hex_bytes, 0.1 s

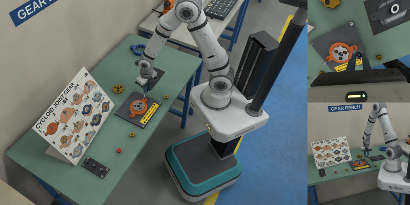R -41 1098 974, 0 100 1, 75 -1 66, 19. Base. Camera 1199, 0 78 63, 100 0 0

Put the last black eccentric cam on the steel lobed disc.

7AB6EE8527F97F98ACFFF800800800
